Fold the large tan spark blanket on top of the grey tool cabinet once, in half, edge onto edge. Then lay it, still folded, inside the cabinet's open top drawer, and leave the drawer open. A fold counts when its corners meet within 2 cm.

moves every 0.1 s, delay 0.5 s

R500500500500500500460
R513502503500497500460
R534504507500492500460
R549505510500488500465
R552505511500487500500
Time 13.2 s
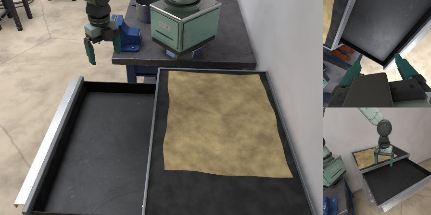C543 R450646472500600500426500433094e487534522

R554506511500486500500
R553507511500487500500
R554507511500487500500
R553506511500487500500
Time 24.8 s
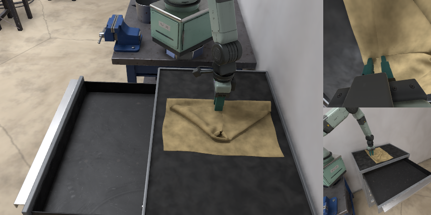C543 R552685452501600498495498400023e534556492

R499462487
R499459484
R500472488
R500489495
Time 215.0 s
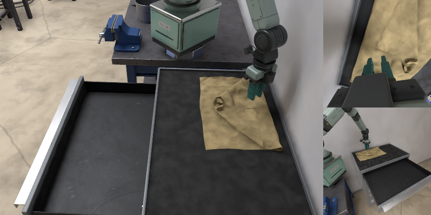C543 R582673451500600501416500446024e551556498

hold
hold
hold
R501514499500501500500
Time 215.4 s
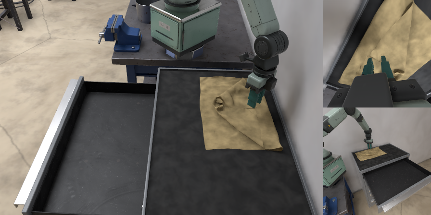C543 R580673442500600500428500431024e548560494

R502527498500502500500
R502529499
R501520499
R500512499
R500508500
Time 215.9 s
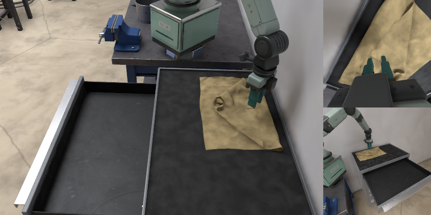C543 R580673442500600500428500431024e549559494

R500504500
hold
hold
R499501500500500500490
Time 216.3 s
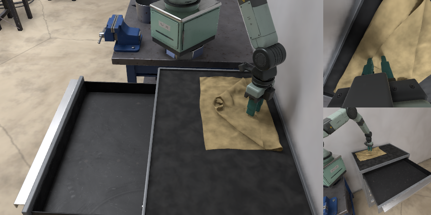C543 R581683441500600500427500432024e551566491

R499501499500500500490
R498501499500500500490
R498501499500500500493
R498500498500501500493
R498501498500501500493
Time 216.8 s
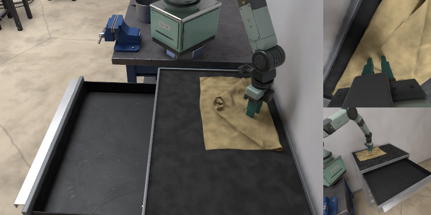C543 R581685441500600500427500432024e551568490

R498501498500500500500
R499500499500500500495
R498496498500500500500
R496491497
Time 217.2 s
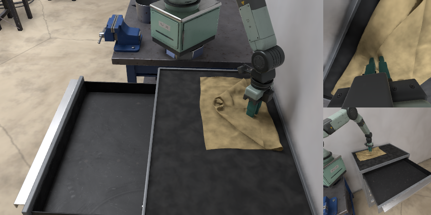C543 R581685441500600500427500432013e551568490

R494484494
R493481494
R495486496
hold
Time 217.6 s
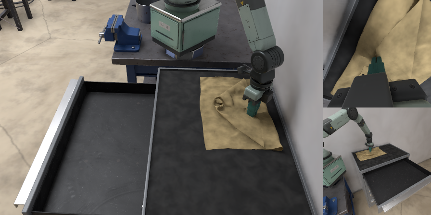C543 R580685440500600500426500432002e550568490

hold
hold
R491485491e489495499
R482471483
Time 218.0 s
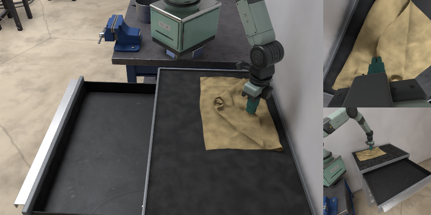C543 R577678438500600500426500432002e548565491

R474464475
R472470475
R468480471
R466493470
R468510472
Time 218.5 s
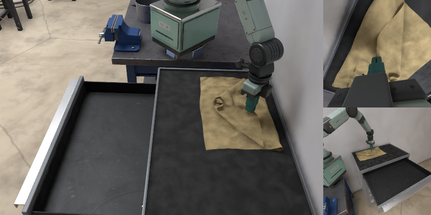C543 R576676437500600500427500432002e546563491

R471523474
R474531477
R475531478
R479526481
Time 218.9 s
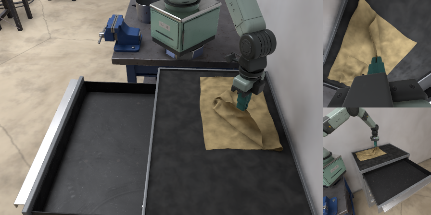C543 R563663425500600500427500432002e537561490

R482522483
R485519486
R487517488
R492510493
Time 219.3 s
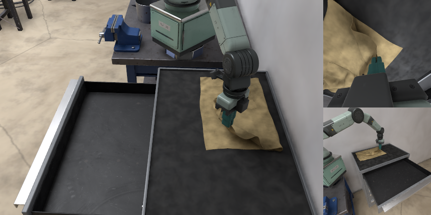C543 R551673414500600501426501432002e532573484

hold
hold
R500500500
hold
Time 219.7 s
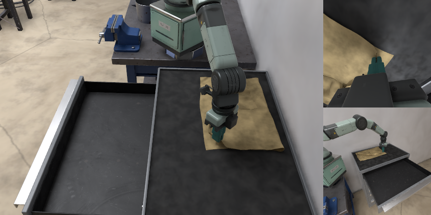C543 R544682407500600501427500432002e529585479

hold
R500499500500500500540
R501499501500500500540
R501498501500500500540
R501498501500500500540
R501498500500500500528
R501498500
R501499500
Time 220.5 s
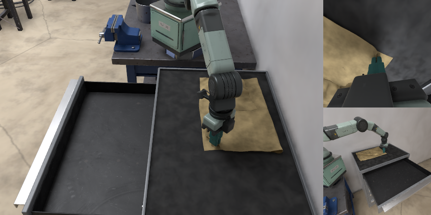C543 R543683406500600500427500432002e528589479

hold
hold
hold
hold
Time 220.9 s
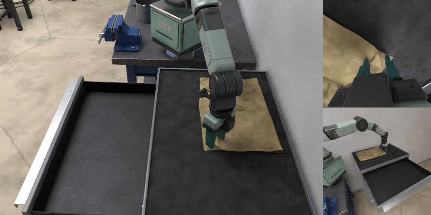C543 R543683407500600500427500432042e528588479

R495500497
R489499493
R487498490
R489496490
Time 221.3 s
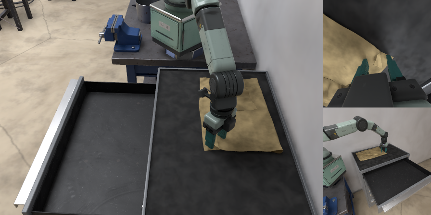C543 R543682407500600500427500432050e528588479

R489498490
R489501490499500501500
R492506493499500502500
R495507494498500502500
R497509497
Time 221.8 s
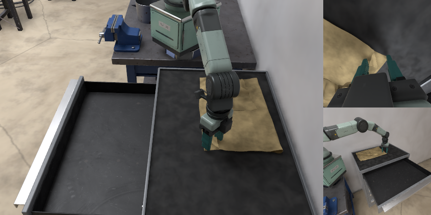C543 R540682404500600500427500432050e527591478

R499507499
R500504500
R500500500
R500493501
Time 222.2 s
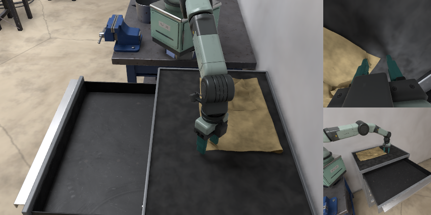C543 R536682400499600499427499432050e526596478

R501484502
R506473507
R512468512500502500500
R516475516500508500500
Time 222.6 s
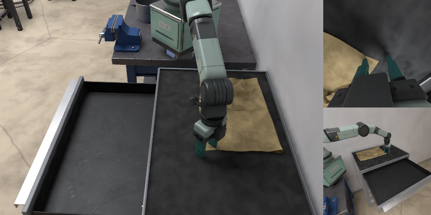C543 R535684399498600498427497432050e526598477

R517488518500515500500
R518496520500518500500
R519498521500519500500
R520500522501519499500
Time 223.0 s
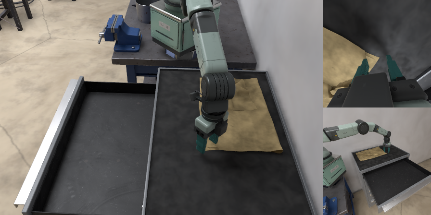C543 R536679401498600498427497432050e526591478

R520500522501519499500
R520500522500520499500
R520500521500519500500
R519501521500519500500
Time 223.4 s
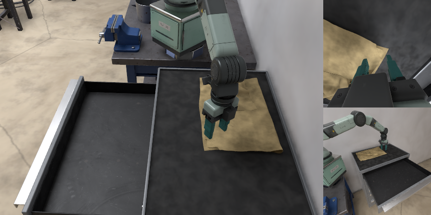C543 R542672407498600498418497443050e530577482

R520501521500519499500
R519500521500519499500
R519500521501519500500e513489509
R519500522501519500500
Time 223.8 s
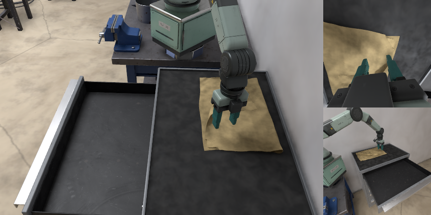C543 R551672417498600499404498471050e535569485

R518500521500519499500
R520500522500519499500
R519500521500519500500
R519500522500519500500
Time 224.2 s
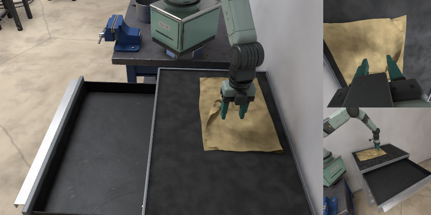C543 R559672426499600499400499499050e542564490

R518500521500519500500
R519501522500519499500
R519500521500518499500
R520500521500518499500
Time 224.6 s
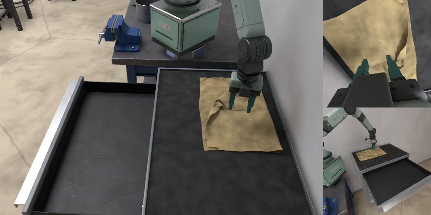C543 R566672435499600500404499526050e548559494

R519500520501518500500
R511500513501512500500
hold
hold
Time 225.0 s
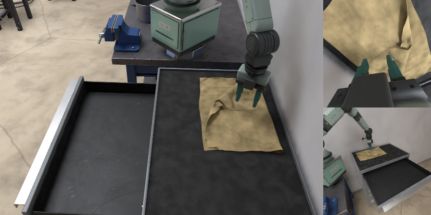C543 R574672444500600500414500552050e556556499

hold
R501514500500499500474
R501528499
R500530500
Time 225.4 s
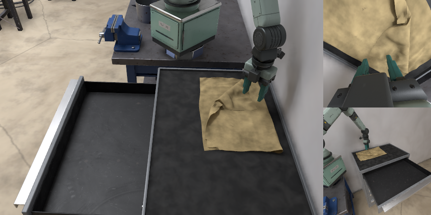C543 R581672452500600500429500570050e562554504

R500521499
R500514500
R500509500
R500505500
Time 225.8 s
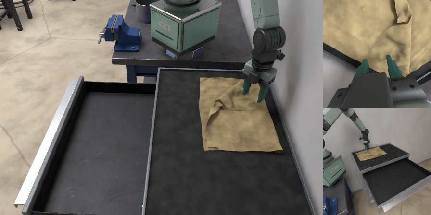C543 R581676452500600500429500570050e562555504

hold
hold
R499501501500500500490
R499501501500500500490
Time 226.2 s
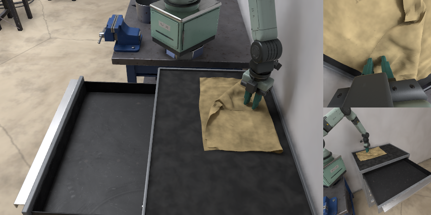C543 R581684452500600500428500570024e564562500

R499501501500500500490
R498501502
R498501502500500500493
R498501502500500500493
R498501502500500500493
R498500502500500500495
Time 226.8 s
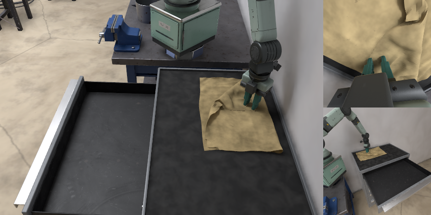C543 R581685452500600500428500570016e564562500

R498496503
R497491504
R494484505
R492481506
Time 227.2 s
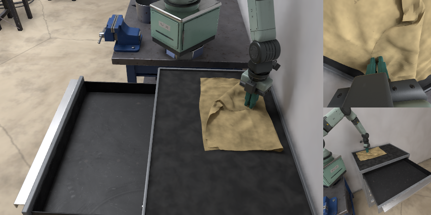C543 R581685453501600500428500570005e563562500

R494486505
R498495502
hold
hold
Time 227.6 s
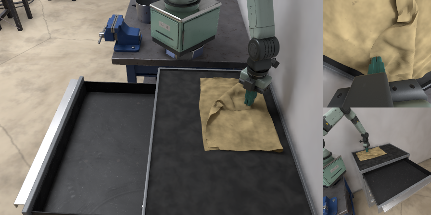C543 R580682454501600500428501570002e563560501

hold
R492485508
R483471517
R476464523
R473470527
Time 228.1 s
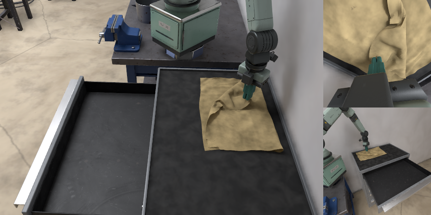C543 R578678456501600500428501570002e561555503

R469480530
R467492532
R468509531
R473523528
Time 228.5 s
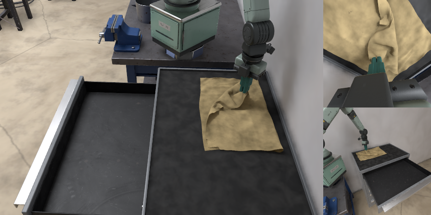C543 R573670460501600500428501570002e558549507

R475530524
R476530523
R480526520
R483522518
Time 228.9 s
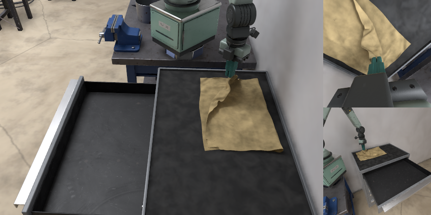C543 R560664472501600499428501570002e550537515

R486519514
R488516512
R492510508
hold
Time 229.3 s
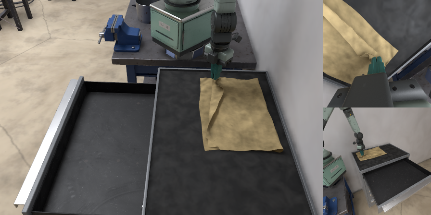C543 R550676482501600500428501570002e545539510

hold
hold
hold
R500500499500500500540
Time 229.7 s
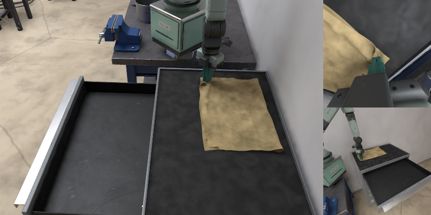C543 R544683488501600500428501570002e541544504

R501499499500500500540
R501498499500500500540
R501498499500500500540
R501498499500500500540
R501499499500500500540
R500499499500500500540
R500500500500500500533
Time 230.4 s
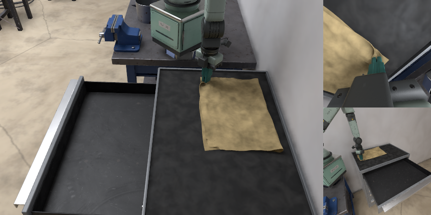C543 R544683488501600500428500570002e541544503

hold
R500500500
hold
hold
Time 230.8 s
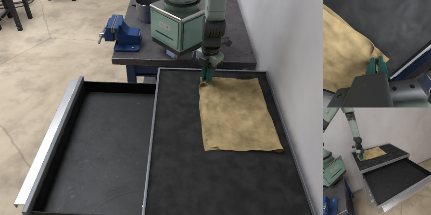C543 R544682487501600500428501570010e541544504

hold
hold
hold
hold
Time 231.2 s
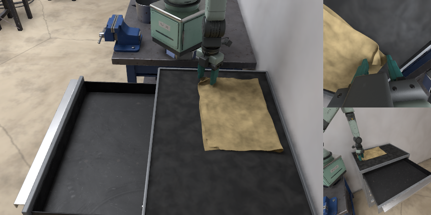C543 R544682487501600500428501570050e541544504

hold
hold
hold
hold
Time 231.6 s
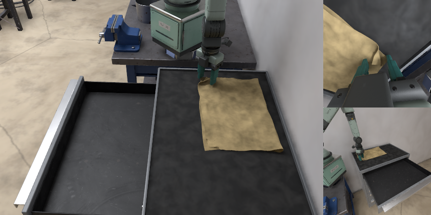C543 R544682487501600500428501570050e541544504

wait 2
R496500505
R491499509
R488498512
R489497511
R489498512
